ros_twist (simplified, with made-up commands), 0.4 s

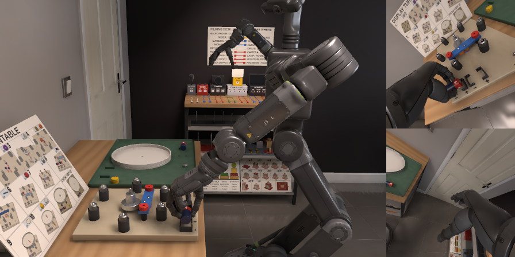R 304 -329 354, 0 0 -100, 100 0 0, 96, tips 15 -12 123, 21 106 124, 4 106 125, -13 107 122, -28 104 102. L 240 619 64, 0 0 -100, -97 -24 0, 19, tips 15 -30 124, 24 -64 125, 6 -64 125, -10 -43 56, -22 -42 51. Base. Camera 40 1368 524, 23 -93 -28, -97 -24 1

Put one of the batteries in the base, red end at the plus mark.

right_twist: {linear: {x: 0.000, y: 0.000, z: 0.000}, angular: {x: 0.00, y: 0.00, z: 0.00}}
right_gripper: {position: 0.096}
right_thumb: {thumb_x: 0.000, thumb_y: 0.000, thumb_z: 0.000}
right_index: {index_x: 0.000, index_y: 0.000, index_z: 0.000}
right_middle: {middle_x: 0.000, middle_y: 0.000, middle_z: 0.000}
right_ring: {ring_x: 0.000, ring_y: 0.000, ring_z: 0.000}
right_little: {little_x: 0.000, little_y: 0.000, little_z: 0.000}
left_twist: {linear: {x: -0.001, y: -0.001, z: -0.004}, angular: {x: 0.00, y: 0.00, z: 0.00}}
left_gripper: {position: 0.004}
left_thumb: {thumb_x: 0.000, thumb_y: 0.000, thumb_z: 0.000}
left_index: {index_x: 0.000, index_y: 0.000, index_z: 0.000}
left_middle: {middle_x: 0.000, middle_y: 0.000, middle_z: 0.000}
left_ring: {ring_x: 0.000, ring_y: 0.000, ring_z: 0.000}
left_little: {little_x: 0.000, little_y: 0.000, little_z: 0.000}
cmd_vel: {linear: {x: 0.000, y: 0.000}, angular: {z: 0.000}}
